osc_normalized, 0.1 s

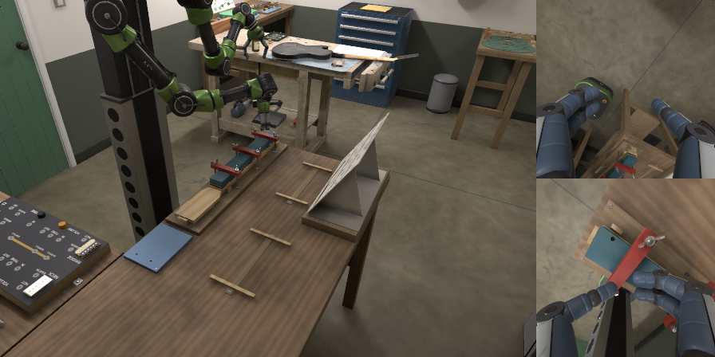R 377 259 991, 2 0 -100, 65 -76 1, 19, tips 0 -19 129, 12 17 130, -12 18 130. L 79 700 1147, 0 0 -100, 87 50 0, 71, tips 0 45 145, 12 -43 146, -12 -44 146. Base. Camera 1129 -1088 1787, -39 72 -57, 88 48 2

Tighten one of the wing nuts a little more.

[-0.044, -0.004, 0.001, -0.009, 0.009, 0.107, 0.70, 0.000, 0.000, 0.000, 0.000, 0.000, 0.000, 0.000, 0.000, 0.000, 0.000, 0.000, 0.000, 0.000, 0.000, 0.000, -0.13, 0.000, 0.000, 0.000, 0.000, 0.000, 0.000, 0.000, 0.000, 0.000, 0.000, 0.000, 0.000]
